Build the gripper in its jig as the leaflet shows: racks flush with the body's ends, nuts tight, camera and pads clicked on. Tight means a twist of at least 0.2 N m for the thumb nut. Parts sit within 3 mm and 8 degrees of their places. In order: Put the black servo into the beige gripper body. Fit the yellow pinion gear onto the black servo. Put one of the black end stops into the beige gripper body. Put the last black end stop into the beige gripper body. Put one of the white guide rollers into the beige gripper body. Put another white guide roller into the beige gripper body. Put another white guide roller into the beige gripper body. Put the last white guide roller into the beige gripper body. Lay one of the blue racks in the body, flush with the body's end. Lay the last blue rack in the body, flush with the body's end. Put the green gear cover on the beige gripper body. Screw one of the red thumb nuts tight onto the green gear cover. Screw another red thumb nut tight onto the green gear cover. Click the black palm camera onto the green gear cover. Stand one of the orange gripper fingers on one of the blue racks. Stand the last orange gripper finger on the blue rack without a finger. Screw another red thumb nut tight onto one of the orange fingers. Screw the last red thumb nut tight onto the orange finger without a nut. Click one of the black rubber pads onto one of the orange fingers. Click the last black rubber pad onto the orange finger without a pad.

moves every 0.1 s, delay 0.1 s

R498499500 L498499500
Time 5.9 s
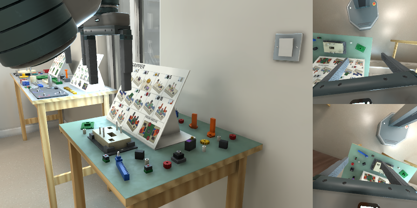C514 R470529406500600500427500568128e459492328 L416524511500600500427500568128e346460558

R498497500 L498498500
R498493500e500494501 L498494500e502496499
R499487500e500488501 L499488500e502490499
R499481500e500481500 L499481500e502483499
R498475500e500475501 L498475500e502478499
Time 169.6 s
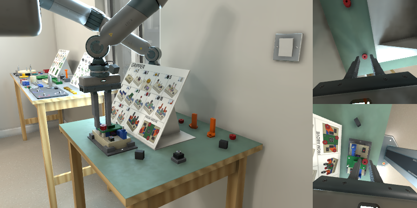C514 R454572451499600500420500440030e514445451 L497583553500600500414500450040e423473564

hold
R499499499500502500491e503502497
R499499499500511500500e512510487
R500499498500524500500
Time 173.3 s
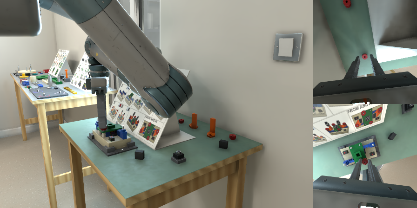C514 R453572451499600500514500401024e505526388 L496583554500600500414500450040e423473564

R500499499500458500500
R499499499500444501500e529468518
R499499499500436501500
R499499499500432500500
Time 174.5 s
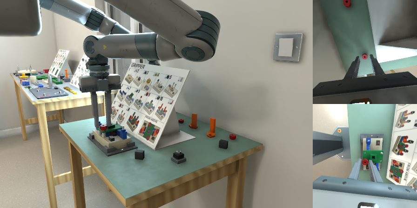C514 R453572451501600500579499561030e526492411 L497583554500600500414500450040e423473564

R499499499499431501500
R499499499499430500500
R500499499499431500500e502457531
R500499499500431500500
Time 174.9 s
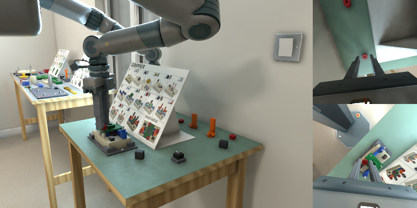C514 R453572451501600500511500599030e527479421 L496583554500600500414500450040e423473564

R500499499500431500500
R499499498499430500500e493456534
R500499498499430500500
R500499499499431500500e485454537
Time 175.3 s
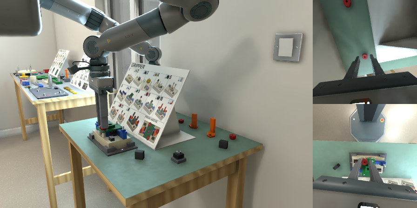C514 R453572451500600501436500577030e525465433 L497583554500600500414500450040e423473564

R500499499499431500500
R500499499499431500500e476453540
R500499499500431500500
R499499499500433500500
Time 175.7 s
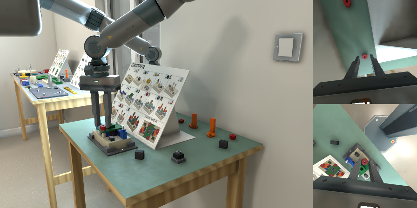C514 R453572451500600500400500508030e518451446 L496583554500600500414500450040e423473564

R499499498500442500500e477471526
R500499498499454500500e488486512
R500499498499472500500
R500499498500488500491
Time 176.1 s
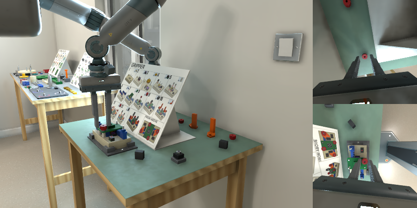C514 R453572451500600500416500446030e513444452 L496583554500600500414500449040e423473564

R500499498500506500500e512510487
R499500498500522500500
R499500498500541500500
R500500498500556500500
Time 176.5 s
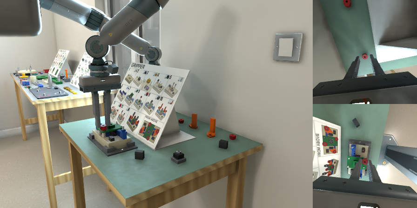C514 R453572451500600500412500453024e517449447 L496583554500600500414500450040e423473564

R500500498500565500500
R500500498501569500500e523542459
R499500498501570500500
R499500498501570500500
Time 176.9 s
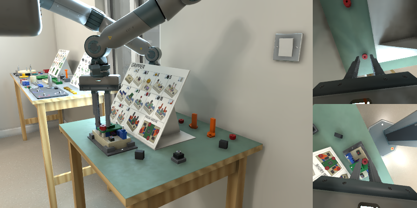C514 R454572451500600500403500524024e525463434 L497583554500600500414500450040e423473564

R499500498500569501500
R498500498500569501500e508541463
R498500498501570501500
R498499498501570500500
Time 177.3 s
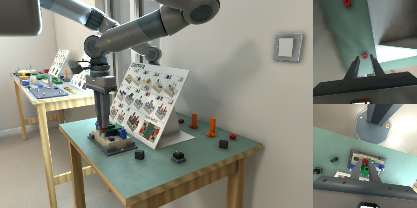C514 R454572451500600500450500586024e528478422 L497583554500600500414500450040e423473564

R498499499501570500500e499540467
R498499499500569500500
R498499499500570500500
R498499499500570500500
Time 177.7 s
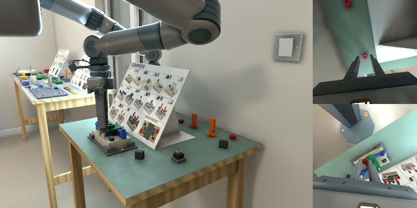C514 R454572451501600500527500596024e526491412 L497583554500600500414500450040e423473564

R499500499501570500500e489537470
R499500499501569500500
R499499499501569500500
R499499499501570500500
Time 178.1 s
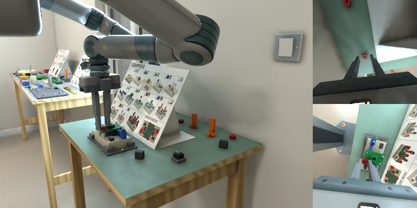C514 R454572451500600499588500547024e522504402 L496583554500600500414500450040e423473564

R499499499501570500500e481534475
R499499499500570500500
R499499499500569499500
R499499499500569499500
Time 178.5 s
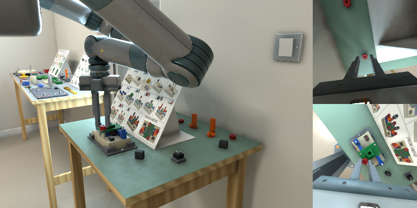C514 R453572451499600500595501469024e515516394 L496583553500600500414500450040e423473564

R499499499500569499500
R500499499500568499500e471531481
R500499499500559499500e482518489
R500499499500546499500e496504497
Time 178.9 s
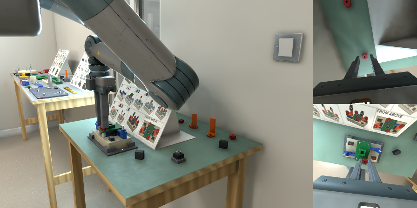C514 R453572451499600500545500411024e505526388 L496583554500600500414500450040e423473564

R500499499500528500500
R500499499500514500500
hold
hold
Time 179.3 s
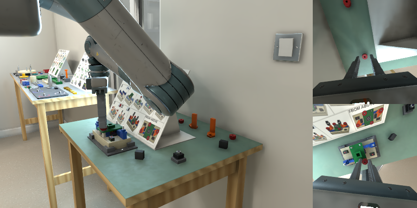C514 R453572451499600500514500401024e505526388 L496583554500600500414500450040e423473564

hold
hold
R499499499500489500510e514486508
R499499499500476500506
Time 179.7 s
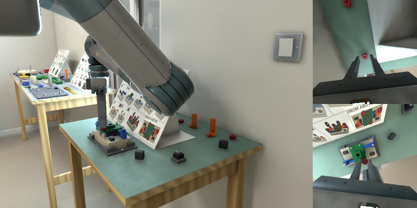C514 R453572451500600500516500401034e506526388 L496583553500600500414500450040e423473564

R500499499500458500500
R500500499500444500500
R500499499500435500500e529464521
R499499499500432500500
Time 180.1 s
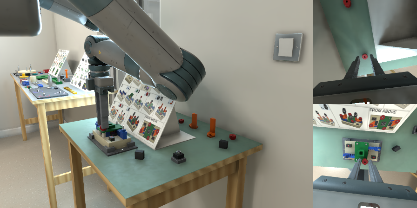C514 R454572451500600500566500425030e515516394 L497583553500600500414500450040e423473564

R499499499500431500500
R499499499499431501500
R499499499499431501500e521460525
R499499499499431501500
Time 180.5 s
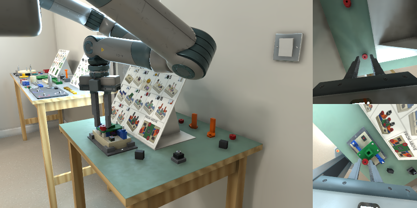C514 R453572451500600500600500495030e522504403 L497583554500600500414500450040e423473564

R500499499500431500500
R500499499500430500500e514459526
R500499499500430500500
R499499499499430501500
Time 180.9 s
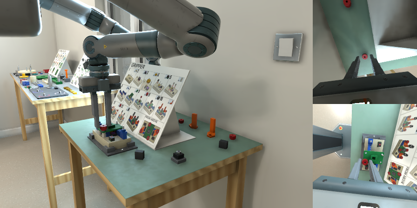C514 R454572451501600500573499569030e526491412 L497583554500600500414500449040e423473564

R499499499499431501500e506457529
R499499499499431500500
R500499499500431500500
R500499499500431500500e498456532
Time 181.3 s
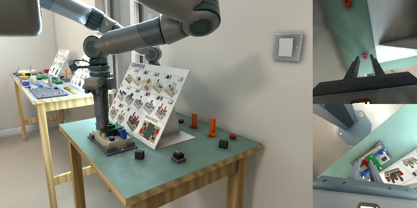C514 R453572451501600500501500600030e527478422 L497583554500600500414500450040e423473564

R500499498500431500500
R499499499499431500500
R499499499499430500500e488455536
R500499499499430500500
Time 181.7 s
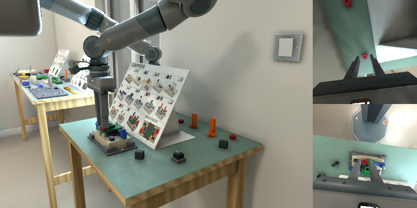C514 R453572451500600501429500570030e525464434 L496583554500600500414500450040e423473564

R500499498499431500500e480454538
R500499498499431500500
R499499499500432500500e470455540
R500499499500434500500e472461534
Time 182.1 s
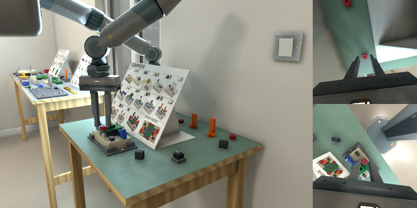C514 R453572452500600501400500498030e517450447 L496583554500600500414500450040e423473564

R500499498500443500500e482476520
R500499498499454500500e495492505
R500499497499471500500
R500499498500486500491
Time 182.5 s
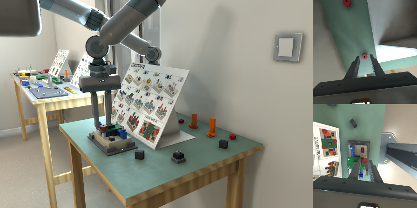C514 R453572451500600500417500444030e513444451 L496583554500600500414500449040e423473564

R500499498500505500500e512510487
R499500499500521500500e519521478
R499500499500540500500
R499500498500554500500
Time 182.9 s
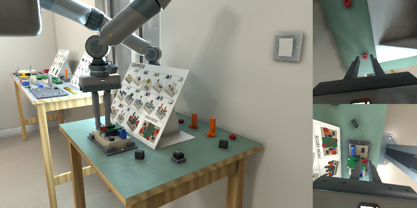C514 R453572451500600500409500458024e518450446 L496583554500600500414500450040e423473564

R500500498501564500500e526538461
R499500498501568500500
R499500498500569500500
R499500498500570500500
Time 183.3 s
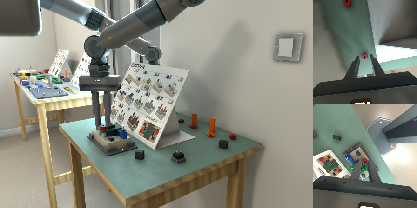C514 R454572451500600500405500532024e525463434 L497583554500600500414500450040e423473564

R499500498500570500500
R499500498501570500500e508541463
R499500498501570500500
R499500498501570500500
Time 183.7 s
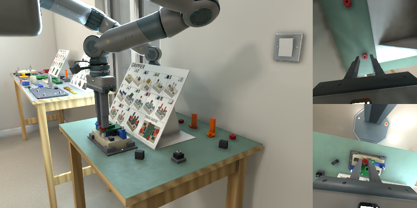C514 R454572451501600500457500590024e527478422 L497583554500600500414500450040e423473564

R499500499501570500500
R499500499501569500500e498538467
R499500499501569500500
R499500499501570500500
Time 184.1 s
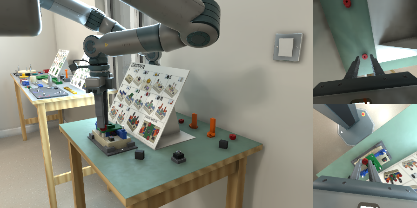C514 R454572451501600500535500594024e526491412 L496583553500600500414500450040e423473564

R499500499500570500500
R499500499500570500500e487536472
R499500499500569500500
R499500499501569500500
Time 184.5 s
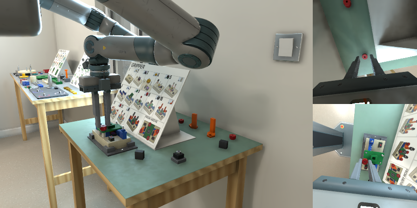C514 R453572451500600499592500540024e522504402 L497583554500600500414500450040e423473564

R499500499501569500500
R499500499501570499500
R499500499500570499500e476535478
R499500499500570500500
